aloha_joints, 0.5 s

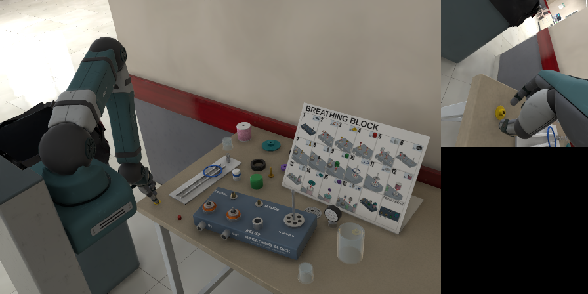R joints -35 70 124 -54 -28, 394 232 29, 26 -17 -95, 54 84 0, 19, tips 15 23 124, 15 70 126, 6 43 74. Torso joints 840. Base. Camera -282 -839 996, 58 61 -54, 66 -74 -12
[-0.612, 1.217, 2.165, -0.945, -0.492, 0.20, 0.015, 0.023, 0.124, 0.015, 0.070, 0.126, 0.006, 0.043, 0.074, 0.840, 0.000, 0.000, 0.000]

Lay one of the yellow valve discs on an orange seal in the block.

[-0.616, 1.255, 2.137, -0.956, -0.489, 0.20, 0.015, 0.023, 0.124, 0.015, 0.070, 0.125, 0.006, 0.043, 0.074, 0.840, 0.000, 0.000, 0.000]
